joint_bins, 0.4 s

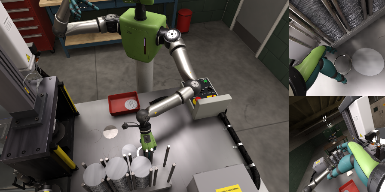R joints 88 47 -17 126 -95 81 -77, 371 -115 1489, 16 93 -34, 97 -9 20, 96, tips 15 -12 123, 21 106 124, 4 106 125, -13 107 122, -28 104 102. L joints 67 43 -73 80 36 -78 80, 672 338 923, 1 1 -100, -76 -65 -1, 96, tips 15 12 123, 24 -105 124, 6 -107 126, -10 -40 66, -22 -39 60. Camera 1030 515 1899, -57 -28 -77, -44 90 -1

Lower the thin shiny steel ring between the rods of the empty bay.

128 128 128 128 128 128 128 255 128 128 128 128 128 128 128 128 128 128 128 128 128 128 128 125 128 128 127 126 131 130 255 128 128 128 128 128 128 128 128 128 128 128 128 128 128 128
